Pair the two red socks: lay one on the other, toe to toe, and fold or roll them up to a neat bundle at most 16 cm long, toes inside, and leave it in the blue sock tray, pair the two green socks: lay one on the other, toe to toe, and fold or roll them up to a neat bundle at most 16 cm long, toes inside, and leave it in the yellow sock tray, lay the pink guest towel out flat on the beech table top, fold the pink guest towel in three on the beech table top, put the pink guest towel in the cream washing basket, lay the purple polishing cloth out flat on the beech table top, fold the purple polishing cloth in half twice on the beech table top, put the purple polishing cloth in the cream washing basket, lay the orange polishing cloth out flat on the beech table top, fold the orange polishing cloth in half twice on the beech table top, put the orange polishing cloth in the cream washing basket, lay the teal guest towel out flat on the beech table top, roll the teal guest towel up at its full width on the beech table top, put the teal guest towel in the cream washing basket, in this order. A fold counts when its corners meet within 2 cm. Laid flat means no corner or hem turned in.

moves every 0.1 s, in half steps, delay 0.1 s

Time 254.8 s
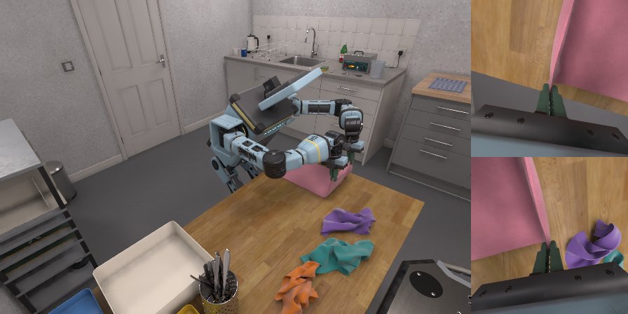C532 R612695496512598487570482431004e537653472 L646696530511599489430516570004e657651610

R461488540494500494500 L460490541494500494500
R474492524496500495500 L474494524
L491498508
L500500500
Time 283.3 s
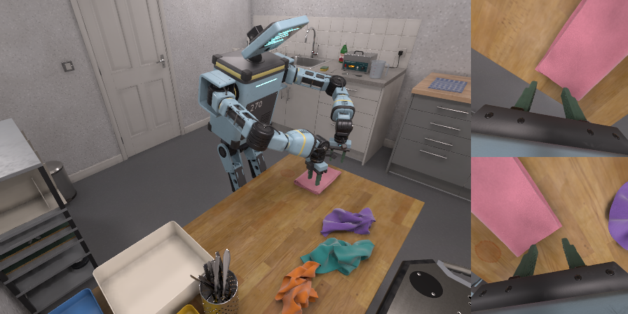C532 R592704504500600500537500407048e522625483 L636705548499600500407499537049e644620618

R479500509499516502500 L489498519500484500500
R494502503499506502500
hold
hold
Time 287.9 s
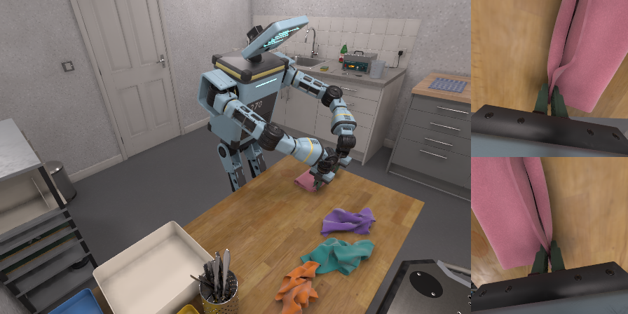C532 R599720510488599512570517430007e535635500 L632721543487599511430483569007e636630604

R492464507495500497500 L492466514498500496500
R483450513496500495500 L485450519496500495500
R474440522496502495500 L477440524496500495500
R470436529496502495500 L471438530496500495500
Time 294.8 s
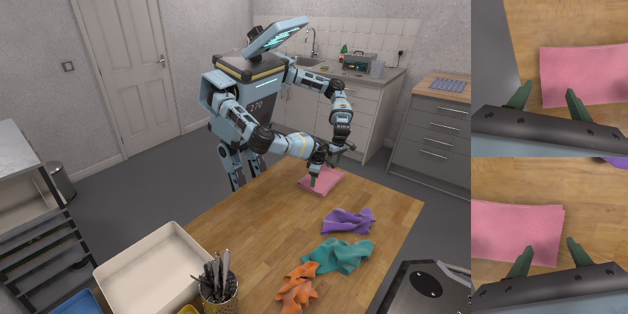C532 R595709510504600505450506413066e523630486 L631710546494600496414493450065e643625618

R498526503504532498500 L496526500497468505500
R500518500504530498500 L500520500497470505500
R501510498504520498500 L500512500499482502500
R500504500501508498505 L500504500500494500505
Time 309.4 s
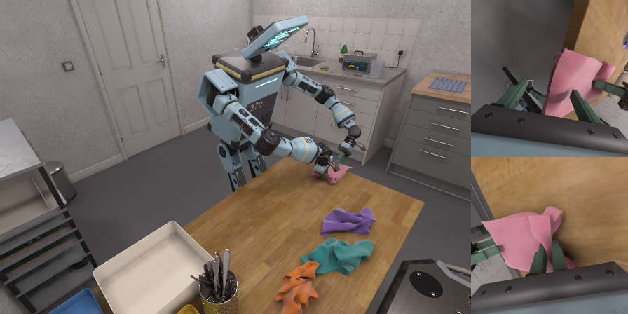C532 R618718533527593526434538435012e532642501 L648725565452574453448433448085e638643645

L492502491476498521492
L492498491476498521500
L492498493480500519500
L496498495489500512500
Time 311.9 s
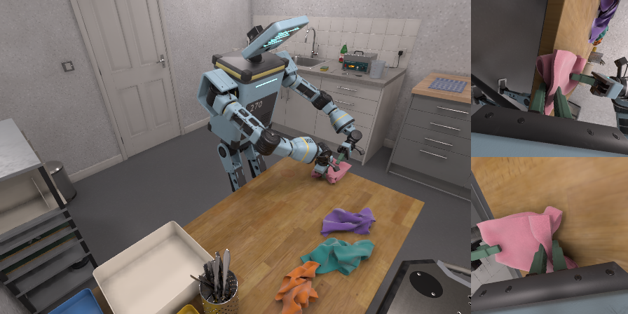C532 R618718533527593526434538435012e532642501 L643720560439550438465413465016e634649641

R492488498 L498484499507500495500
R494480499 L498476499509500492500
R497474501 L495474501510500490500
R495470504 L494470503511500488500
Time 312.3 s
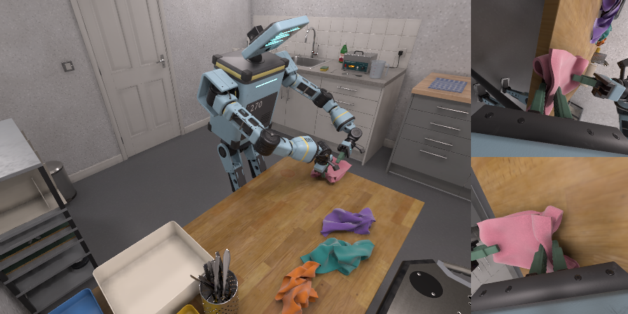C532 R616716533526593526434537435012e531641500 L643717559441555441462416461016e636646644

R494470506 L493468505511500488500
R494470506 L493466505511500488500
R494470506 L489470507511500488500
R492470509 L489472507510500490500
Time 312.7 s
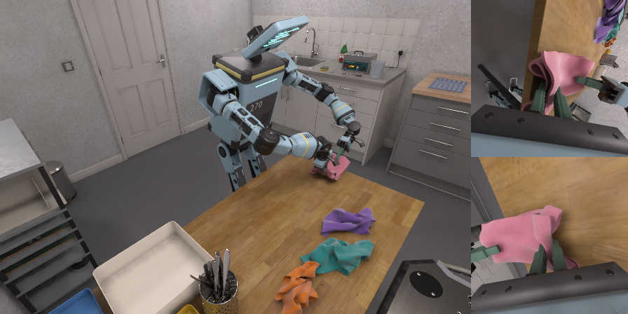C532 R616709534526593526434537435012e530639497 L641710560446565446455424454016e639638650

R491472511 L488472505510500490500
R492478509 L491476504509500492500
R492484507 L492482507508500493500
R495492504 L495490504
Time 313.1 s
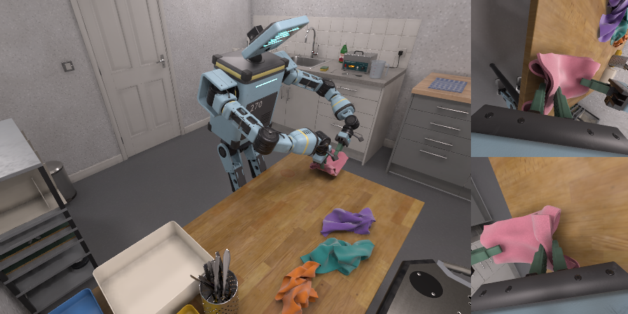C532 R614704535527593526434537435012e529636494 L639705561451572450449430449016e641632654

hold
hold
hold
hold
hold
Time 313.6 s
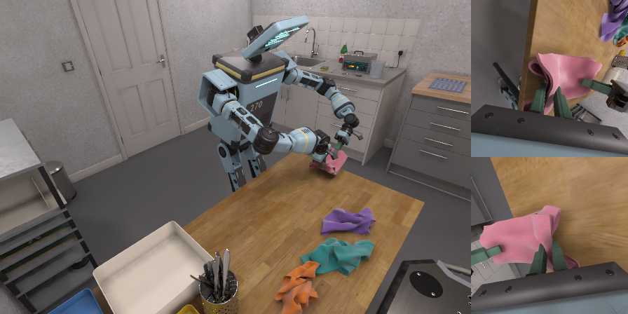C532 R613702536526593526434537435012e529636493 L638703562453574452448433447016e642631655

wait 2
R493486500 L495488501504500498500
R486470501499500502500e496480484 L489476503506500494500
R479460497 L481466501507500492500
R471462495 L471466497507500495500
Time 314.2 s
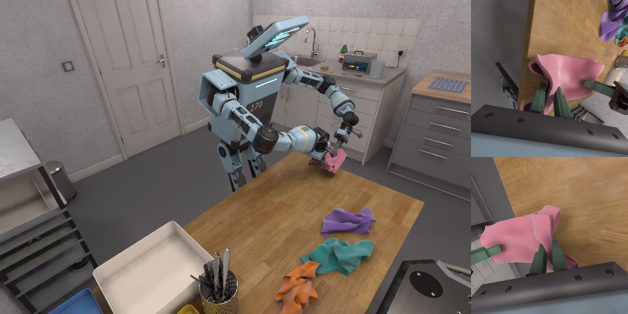C532 R612699536526593526434537434012e528634492 L637701562455576454446435446016e642629656

R461464491499500502500 L462464494507500495495e508474502
R452464491 L454464492506502494495
R445468491 L446464490507502492500
R442468489499500502500 L439466490508500493500
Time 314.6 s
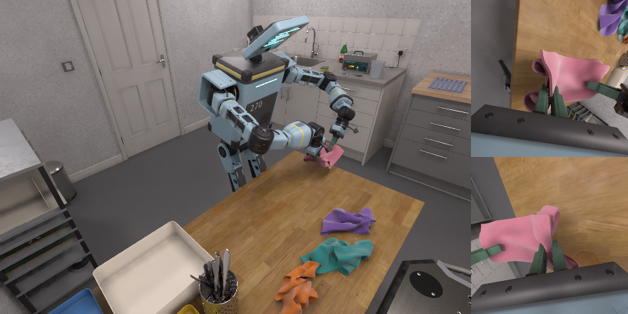C532 R603690534526593525434536434012e522630485 L628692561458581458443441443007e644624657

R435472488e456478465 L434470487507500495500
R432474486 L433474484506500494500
R428476484501500503500 L429476482507500492500
R428478481 L427478483508500493500
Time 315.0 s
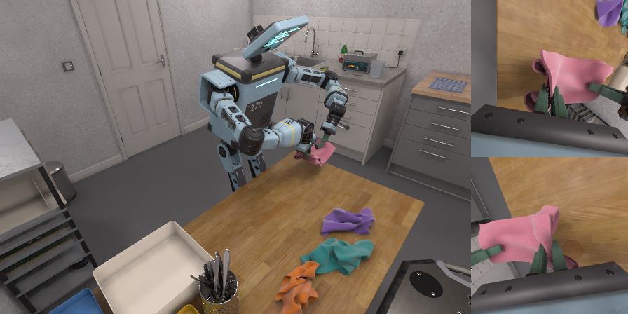C532 R589684532525594524433535434012e512626477 L614686558463585462440447440007e645621654

R426482480498500503500 L425480482507500495500e507496451
R422484478 L425482482507500495500
R425486478 L428484481507500492500
R427486479 L429488482507500492500
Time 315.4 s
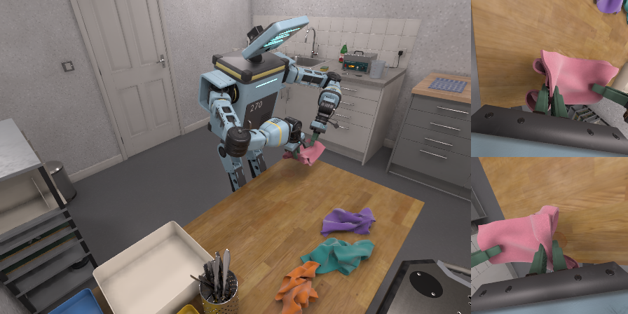C532 R572680527524594523433534434012e498623471 L598682554466588467438453438007e646621644

R430490481498498503500e435480485 L432490482508500493500
R432492482 L437492482508500493500
R437494482 L438492483507500492500
R437496482 L440496484507500492500
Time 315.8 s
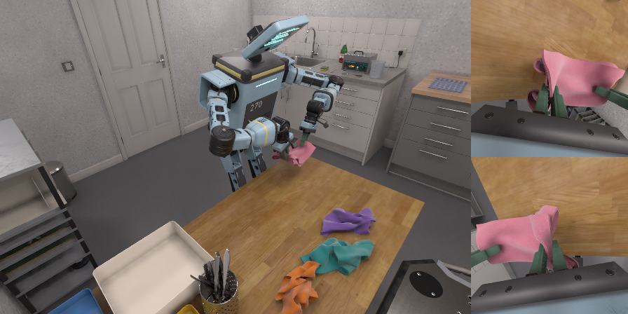C532 R558678523523595523433533433012e483620468 L584680550471591471436459435007e646622630

R444496481499500502500 L446496485507500492500
R451496485498500503500 L452496486508500493500
R459498488 L459496488508500493500e482494434
R467500490 L465496489507500492500
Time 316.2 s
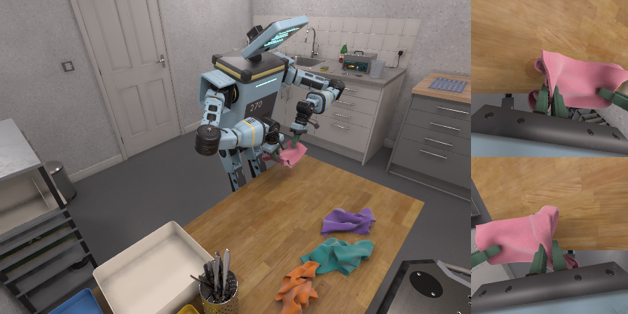C532 R546677520522595522433532433012e469618467 L572679547476594476434465433007e642624615

R480500495499500502500 L479498492
R492500498
R500500500
hold
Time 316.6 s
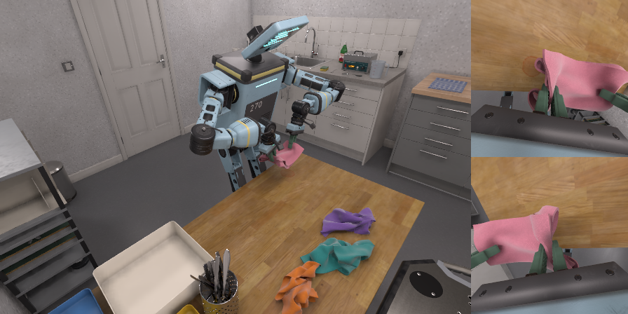C532 R542677519522595522433531433012e464617468 L569678545478595477433469433007e640623607

hold
L499500502
R500500500497500501500
hold
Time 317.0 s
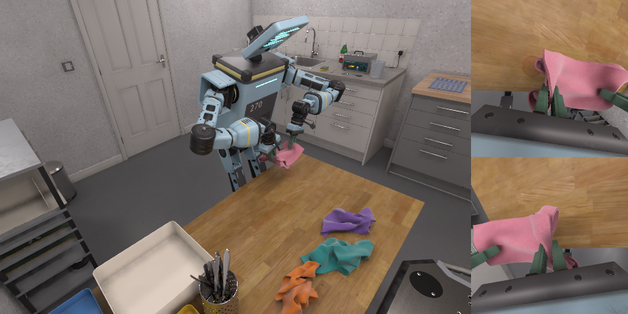C532 R542677519522595522433531433012e464617468 L569678546478595477433468433007e640623607

hold
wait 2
B500498500
B500496500
B500494500
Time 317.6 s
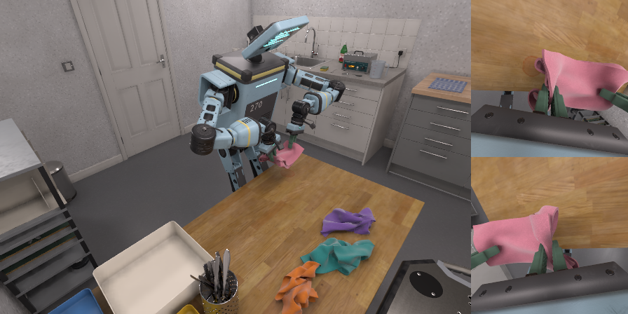C532 R542677519522595521433530433012e464617468 L568678546478595477433468433007e640623607

B500493500
B500491500
B499489500
B499486499
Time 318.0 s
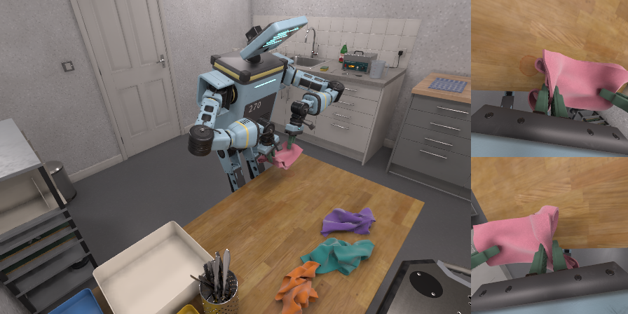C532 R540677516522595521433530433012e462617465 L566678543478595477433468433007e638623605

B500484499
B500483500
B499482500
B499480499
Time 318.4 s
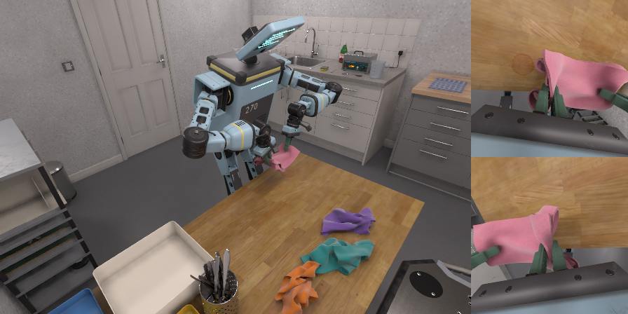C532 R535677512522595521433530433012e457617461 L561678539478595477433468433007e633623601

B499477499
B500475500
B500474500
B499473499
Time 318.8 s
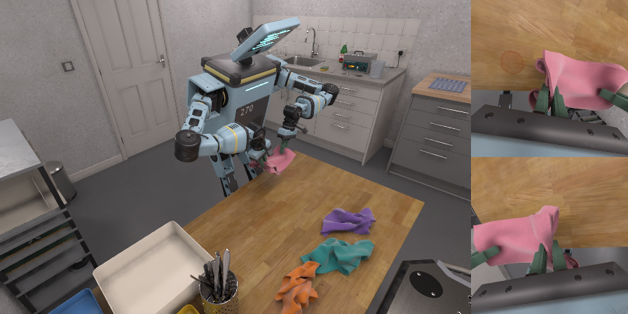C532 R528677505522595521432530433012e450617455 L554678532478595477433468433007e626623594

B499472499
B499471499
B499469499
B499467499
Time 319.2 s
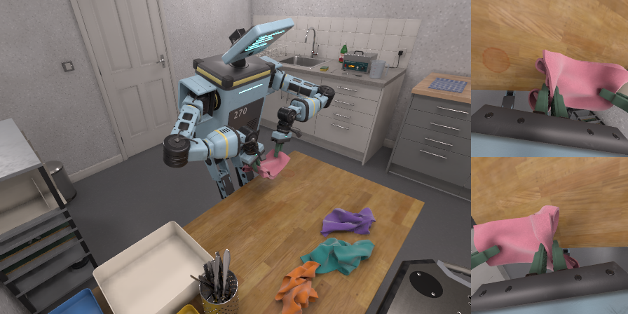C532 R519677497522595521432530433012e441617446 L545678524478595477433468433007e617623585

B499465500
B499465500
L500500500 B499464499
B499464499
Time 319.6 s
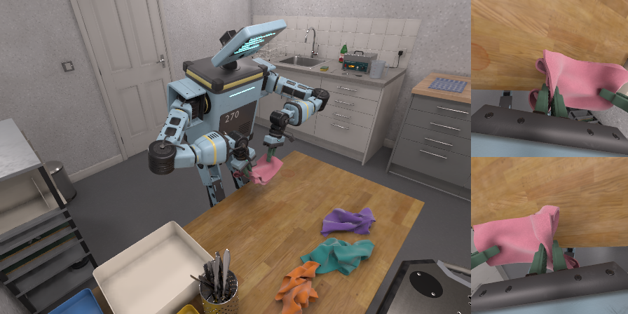C532 R508677487522595521432530433012e430617437 L535678514478595478433468433007e607623575

B499462499
B499461499
B499460499
B499460499
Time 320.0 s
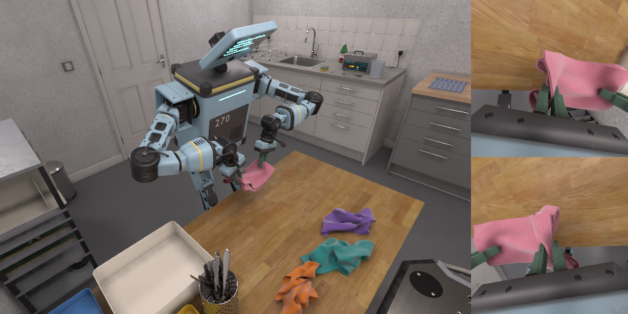C532 R496677476522595521432530433012e418617426 L523678503478595478432468433007e595623564

B499460499
B499460499
B499459499
B498459499
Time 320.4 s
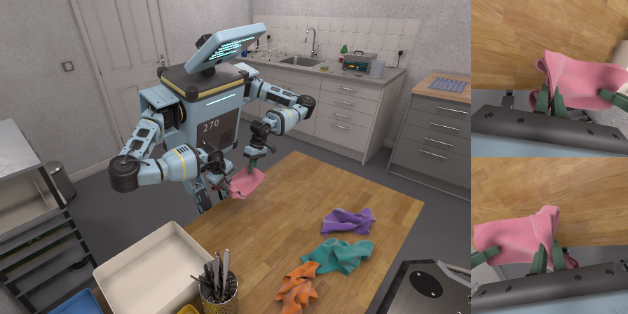C532 R484677464522595521432530433012e405617414 L510678491478595478432468434007e582623552

B498459499
B499459499
B499458499
B499458499
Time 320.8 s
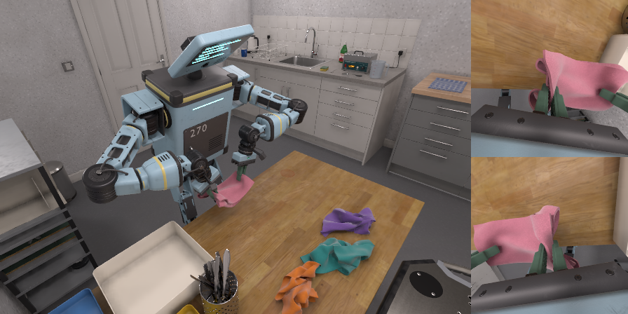C532 R470677452522595521432530434012e391617402 L497678479478595478432468434007e569623539

B499459499
B499460499
B499460499
B499461499
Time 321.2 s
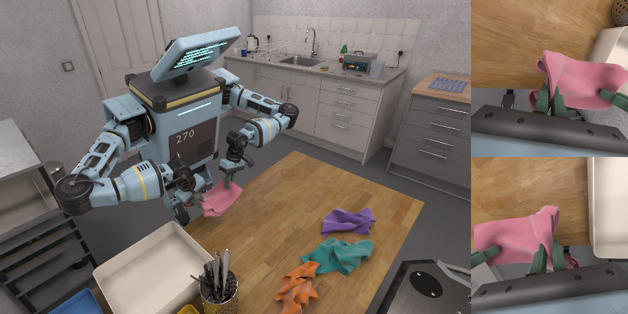C532 R457677440522595521431530434012e378617390 L483678466478595478432468434007e556623527

B499461499
B499462499
B499463499
B499464500
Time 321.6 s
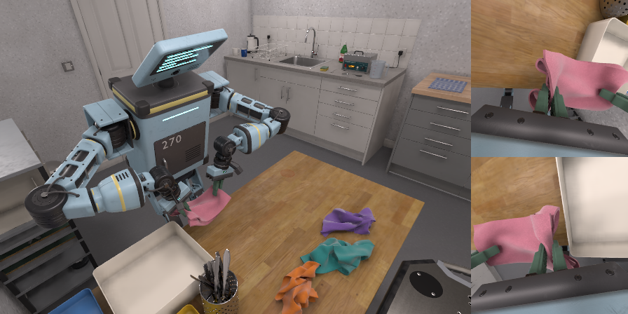C532 R446677430522595521431530434012e365617379 L473678456477595478432468434007e544623515

B499465500
B499465499
B499466499
B499468499
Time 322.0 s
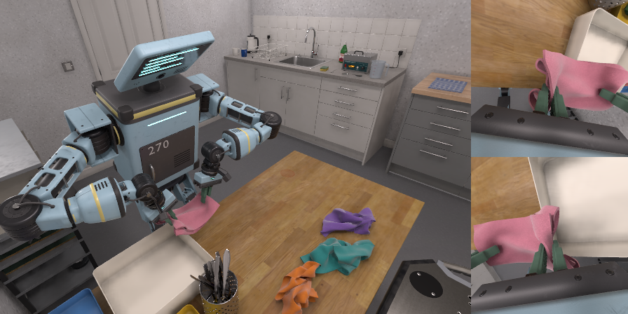C532 R433677418522595521431530434012e354617369 L460678445477595478432468434007e532623505

B499470499
B499472499
B499473500
B499474500
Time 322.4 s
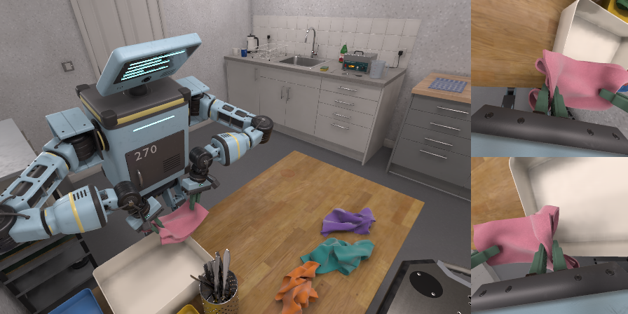C532 R423677409522595521431530434012e344617360 L450678435477595478431468435007e523623496

B499475499
B500477499
B500479500
B499481500
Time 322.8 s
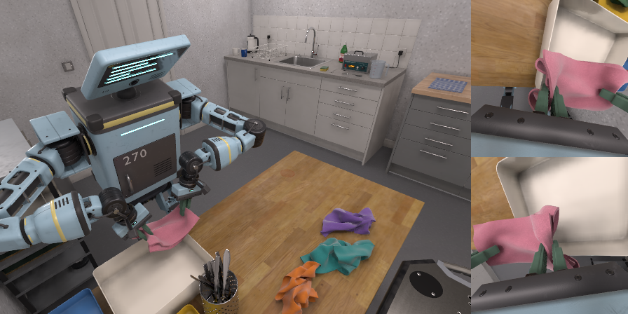C532 R415677402522595521431530434012e335617353 L441678428477595478431468435007e515623488

B499483499
B500484499
B500486500
B500488500
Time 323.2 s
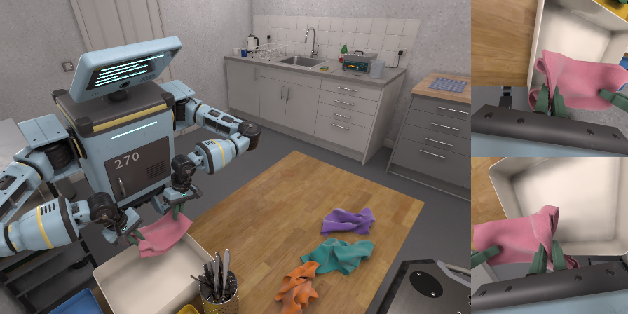C532 R409677397522595521431530435012e330617348 L436678423477595478431468435007e509623483

B499490500
R499498502499502502500 B499492500
B500494500
B500496500
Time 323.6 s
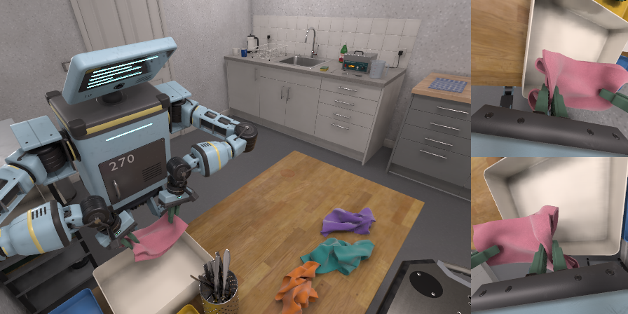C532 R406677394522595521431530435012e326617345 L433678420477595478431468435007e506623480

hold
hold
R500500500 L498500499
R497502489498498503500 L492500491504496498500
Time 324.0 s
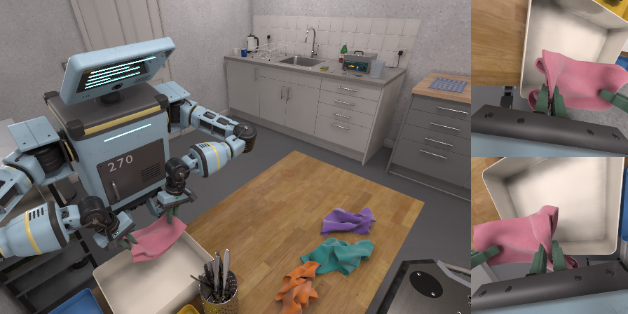C532 R405677393522595521430530435012e325617345 L432678419477595478431468435007e505623479

R491508479497494505500 L485504482505494496500
R485514473495496504500 L483508477506496494500
R483518474495498504500 L483516477506500494500
R484524475495500504500 L485524478506500494500
